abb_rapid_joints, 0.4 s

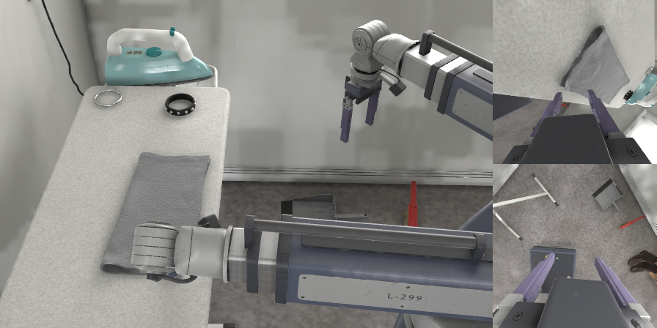R joints 4 18 51 0 -90 -4, 518 -203 895, 0 0 -100, 0 -100 0, 80. L joints 40 19 9 36 -85 41, 481 357 941, 45 -38 -81, 87 -2 49, 50. Torso joints 644. Camera -88 698 1760, 54 -49 -68, -68 -73 -1
T_ROB_R: MoveAbsJ [4.1,18.3,50.9,0.0,-90.1,-4.1], vmax, fine, tool0;
T_ROB_R: g_MoveTo 80.0;
T_ROB_L: MoveAbsJ [40.5,18.8,8.6,35.6,-84.7,40.6], vmax, fine, tool0;
T_ROB_L: g_MoveTo 50.3;
Set_torso [643.9];

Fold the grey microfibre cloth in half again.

T_ROB_L: MoveAbsJ [41.0,41.5,31.5,38.7,-89.8,25.3], vmax, fine, tool0;
